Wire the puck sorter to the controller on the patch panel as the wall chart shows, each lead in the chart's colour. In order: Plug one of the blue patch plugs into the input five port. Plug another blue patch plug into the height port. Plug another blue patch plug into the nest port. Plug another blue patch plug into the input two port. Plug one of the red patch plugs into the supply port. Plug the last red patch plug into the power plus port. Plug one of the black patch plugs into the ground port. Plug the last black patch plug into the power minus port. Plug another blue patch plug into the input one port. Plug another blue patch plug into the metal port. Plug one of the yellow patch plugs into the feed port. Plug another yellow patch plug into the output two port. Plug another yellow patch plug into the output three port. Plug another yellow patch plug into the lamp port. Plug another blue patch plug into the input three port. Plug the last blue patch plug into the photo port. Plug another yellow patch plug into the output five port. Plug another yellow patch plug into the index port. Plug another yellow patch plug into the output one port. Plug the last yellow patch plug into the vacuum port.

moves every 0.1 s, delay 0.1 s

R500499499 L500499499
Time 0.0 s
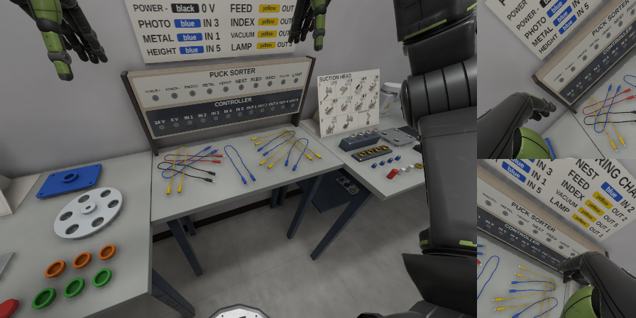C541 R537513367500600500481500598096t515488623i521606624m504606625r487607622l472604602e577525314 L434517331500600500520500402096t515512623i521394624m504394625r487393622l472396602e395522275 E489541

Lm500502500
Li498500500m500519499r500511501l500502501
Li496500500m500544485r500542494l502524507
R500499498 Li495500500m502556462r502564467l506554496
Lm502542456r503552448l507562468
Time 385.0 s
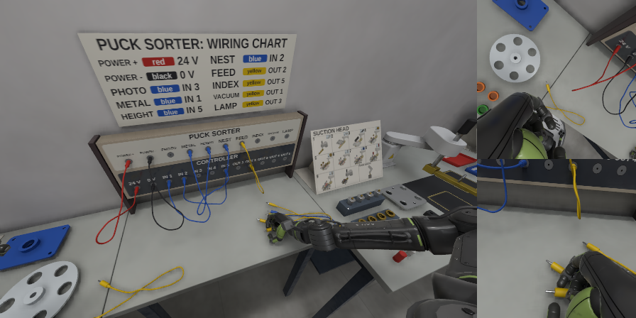C536 R527652339447585497493499600010t518530606i517568608m507543573r490540566l479540560e616574292 L404571285584549522553418478014t517474606i517432608m507456574r490460566l479461559e369555197 E483536

Rt500498500i500497499
Rt500503498i501492498m500500499r500500498l500500498
Rt501509495i502486495m500500497r500500497
Rt501516492i503483492m500500497l501500497
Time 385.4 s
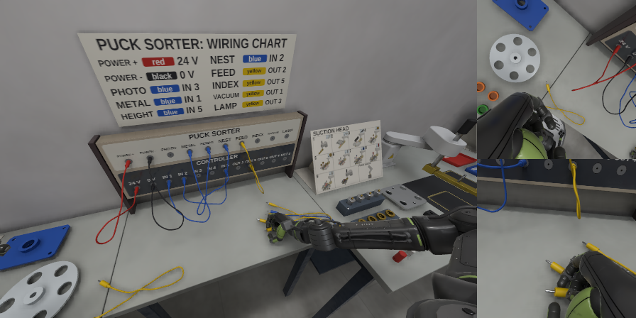C536 R527652339447585497493499600007t518532605i518564607m507543572r490540565l478540559e616574292 L404571285584549522553418478014t517474606i517432608m507456574r490460566l479461559e369555197 E483536

Rt502514493i503486493m500500497r500500497
Rm500500497r500500497l501501498
Rt501513494i502488494m500500497l501500498
Rt501513493i501487493m500500497r500500497l500500498
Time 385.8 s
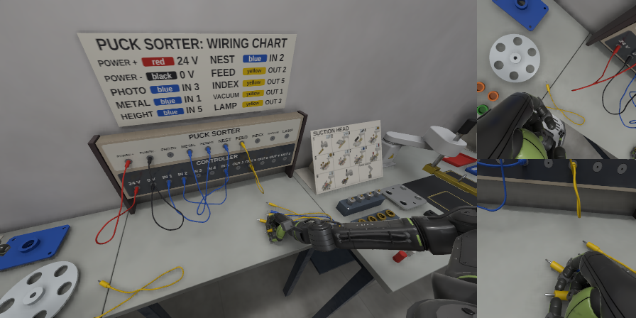C536 R527653339447585497493500600000t519537604i521559605m507544568r490540561l479540556e615574292 L404571285584549522553418478014t517474606i517432608m507456574r490460566l479461559e369555197 E483536

Rt501514493i501486493m500500497l500500498
R501499498t501514492i503485493m500500497r500501497l500500498
R501497498t501513493i503487494m500501498l500501498
R501495498i503487494m500501498r500501498l500501498
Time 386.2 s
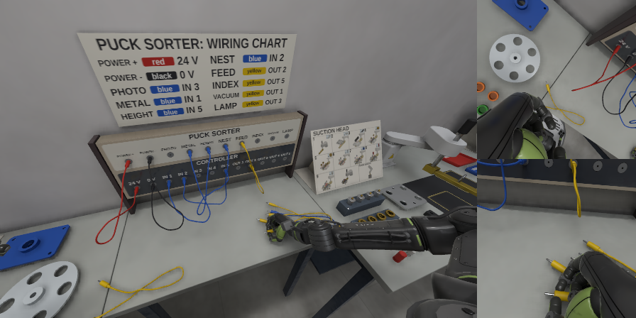C536 R527653339447585496493500600000t519537605i519559606m507544564r490541558l479540554e616574292 L404571285584549522553418478014t517474606i517432608m507456574r490460566l479461559e369555197 E483536

R501491499t500509496i500490496r499501498l500501498
R501486499t500506497i494495498m500501499l500501498
R500483499r500501499
R500487498t502507496i499492496r500502499
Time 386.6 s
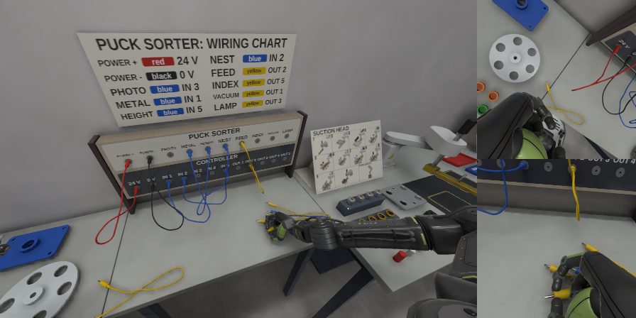C536 R527649338447585496493500600000t517537606i520558608m507545562r490542556l478542551e617571291 L404571285584549522553418478014t517474606i517432608m507456574r490460566l479461559e369555197 E483536

R500494499
hold
hold
R501505500
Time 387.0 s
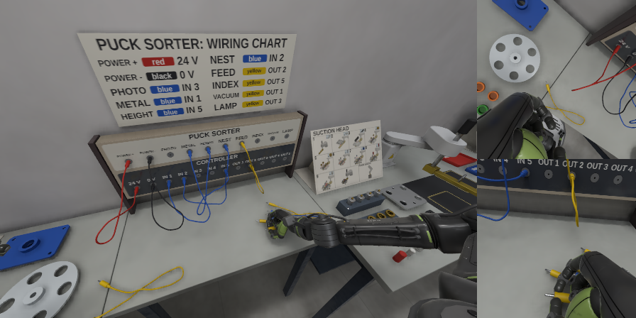C536 R527646338447585496493500600000t518537606i519558608m507545562r490543555l478542551e617571291 L404571285584549522553418478014t517474606i517432608m507456574r490460566l479461559e369555197 E483536

R500511500
R500514500
R500513500t501506497i501494497e495504506
R500508499t500502499i500498499e497502504
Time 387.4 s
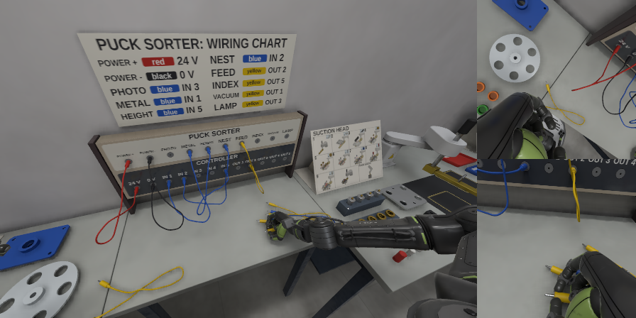C536 R527651339447585496493500600000t518537606i519558608m507545562r490543555l478542551e616573292 L404571285584549522553418478014t517474606i517432608m507456574r490460566l479461559e369555197 E483536

Rt500499500i500501500
Rt500497500i500503500
Rt500495500i500505500
Rt499489500i498511499m500499505r500498505l500498504
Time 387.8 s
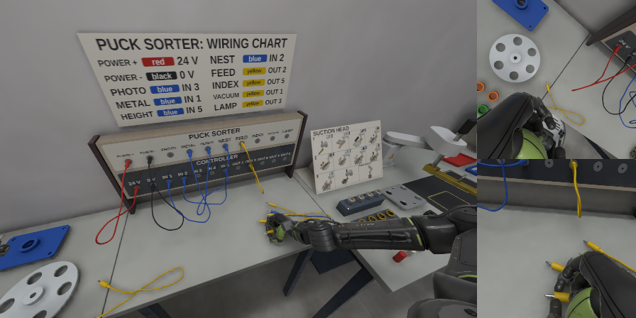C536 R527653339447585496493500600003t517534606i520560608m507545562r490543555l478542551e615574293 L404571285584549522553418478014t517474606i517432608m507456574r490460566l479461559e369555197 E483536

Rt500491501i498509500m500498507r500498504l500499503
Ri498505500m500499508r500498507l501498506
Rt500498500m500499507
R501495499r500500504l500500503
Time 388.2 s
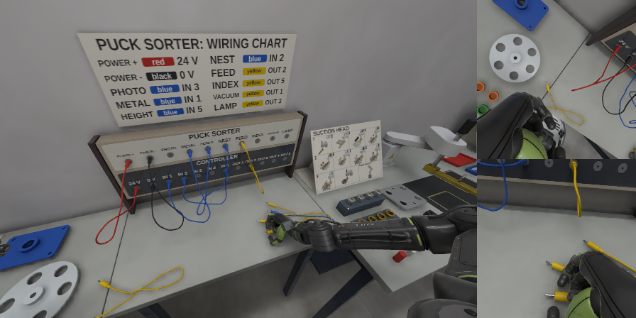C536 R527653339447585496493500600016t517525607i517569608m507544570r490541561l478540555e615574293 L404571285584549522553418478014t517474606i517432608m507456574r490460566l479461559e369555197 E483536

R502491499i500499500m499500503r500500502l500500502
R506487501m499500502r500500502l500500502
R511484501r500499502l501499502
R516483501t500503499i500498499m500501500l501500501
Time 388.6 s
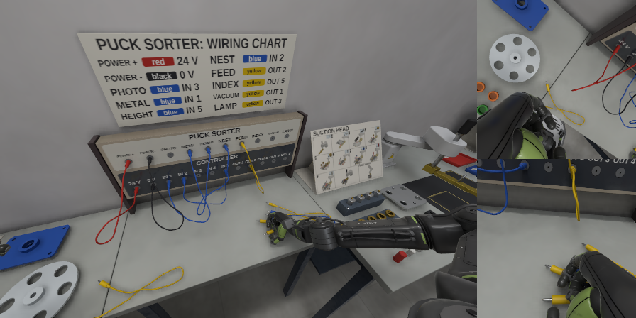C536 R528649339447585496493500600016t517525606i517569608m506543574r490541565l478539559e618570290 L404571285585549522553418478014t517474606i517432608m507456574r490460566l479461559e369555197 E483536

R519484502t500501500i499500500m500501500
R517487502t500502499i500498499
R512491501t501504499i501495499m500500497r500500498l500500498
R505495500t500506499i501493498r500500497l500500497
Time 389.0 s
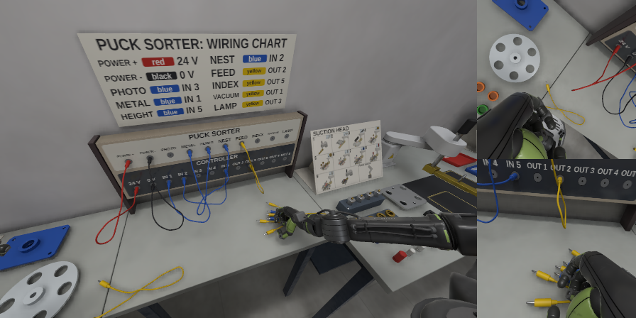C536 R535643340447585496493500600014t517527606i517568607m506544574r490540566l479539559e621565285 L404571285584549522553418478014t517474606i517432608m507456574r490460566l479461559e369555197 E483536

Rt500499501i500501501m500500501r500500501l500500501
R500499499m500500502r500500502l500500502
Rr500500502l500500502
R500500499m500500501
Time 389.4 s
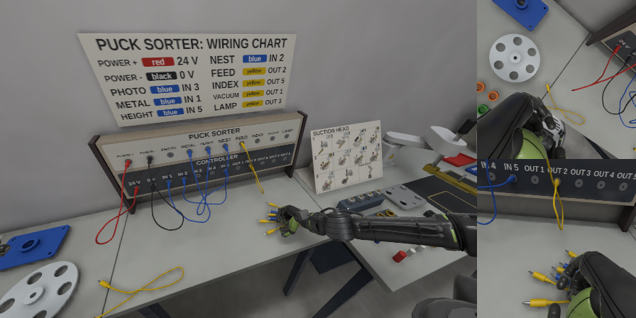C536 R536642340447585496493500600014t517527606i518567608m506544573r490540566l479539559e621565285 L404571285584549522553418478014t517474606i517432608m507456574r490460566l479461559e369555197 E483536

R495505499500497500500
R490511498500493500500
R486516498500491500500
R487517499500492500500
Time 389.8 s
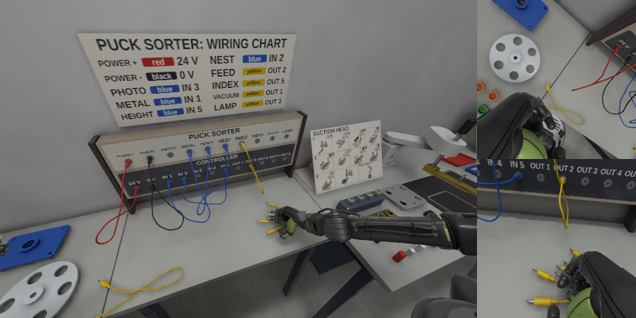C536 R533646339447585493487500599014t517526606i517568608m506544574r490540566l479539559e619568288 L404571285584549522553418478014t517474606i517432608m507456574r490460566l479461559e369555197 E483536

R491515499500495500500
R497513498
R500509498
R501505498
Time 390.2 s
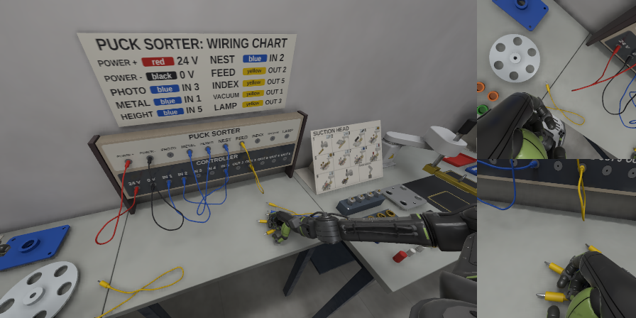C536 R530653339448585489480500598014t517526606i517568608m506544574r490540566l479539559e617571291 L404571285584549522553418478014t517474606i517432608m507456574r490460566l479461559e369555197 E483536

hold
hold
Rt500505500i500495500
hold
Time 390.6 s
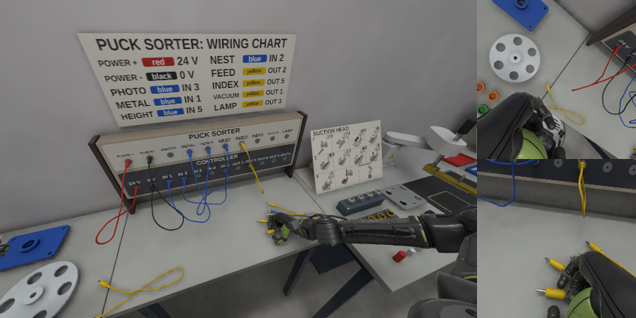C536 R530653339448585490480500598014t517526606i517568608m506544574r490540566l479539559e617572291 L404571285584549522553418478014t517474606i517432608m507456574r490460566l479461559e369555197 E483536

Ri500495500
Ri501495500
Ri501495500
Rt501501500i501495500
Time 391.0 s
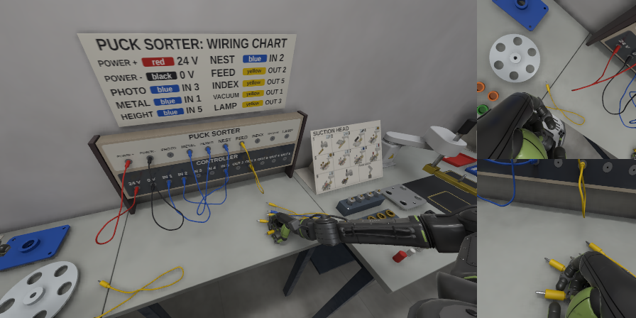C536 R530653339448585490480500598006t517531606i518561608m506544574r490540566l479539559e617572291 L404571285584549522553418478014t517474606i517432608m507456574r490460566l479461559e369555197 E483536

Rt500503500i500495500
Rt500504500i500495500
Rt500502499i500497498
Rt501510495i502490494m500500498r500501498l500500498
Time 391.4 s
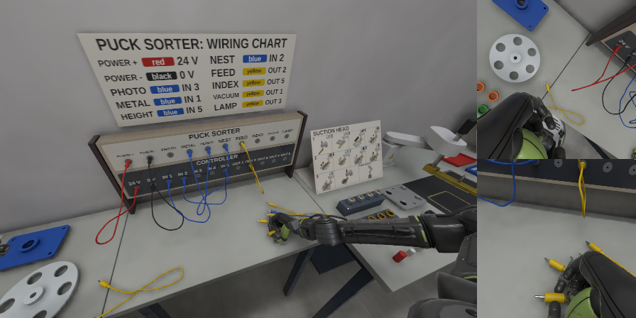C536 R530653339448585490480500598003t517533607i518558609m506544574r490540566l479539559e617572291 L404571285584549522553418478014t517474606i517432608m507456574r490460566l479461559e369555197 E483536

Rt502516491i503484490m500500497r500500497
R500499499t502518490i503483489m500500497l501500497
R500497499i503484490m500500497r500500497
R501493499t502518490m500500497r500500497l501501498
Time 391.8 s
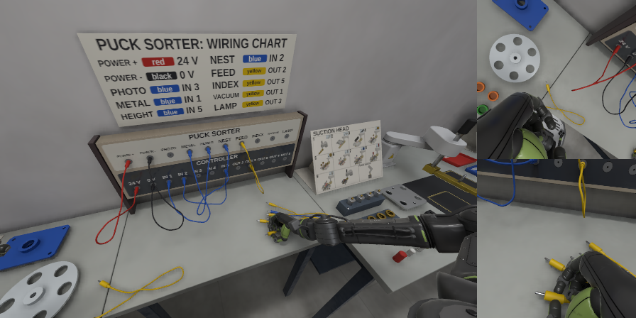C536 R530653339448585489480500598000t518534606i520555607m506544571r490540563l479539557e617571291 L404571285584549522553418478014t517474606i517432608m507456574r490460566l479461559e369555197 E483536

R501490499m500500497r500500497l500500498
R501485500i503484490m500500497r500500497l500500498
R501482500
R501487499t502518489m500500497r500501497l500501498
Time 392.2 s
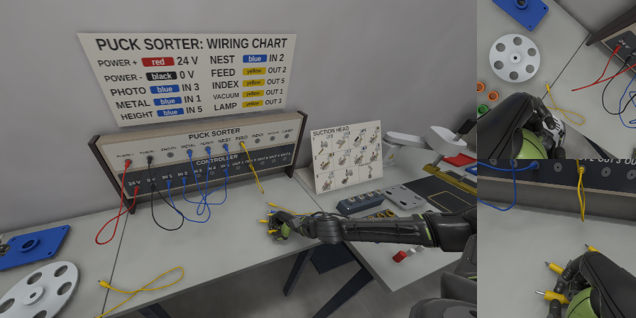C536 R530648339448585490481500598000t518535606i519555607m506544567r490540560l479540554e618568290 L404571285584549522553418478014t517474606i517432608m507456574r490460566l479461559e369555197 E483536

hold
R500499499m500500497l500501498
hold
R500497500m500501498r499501499l500501499
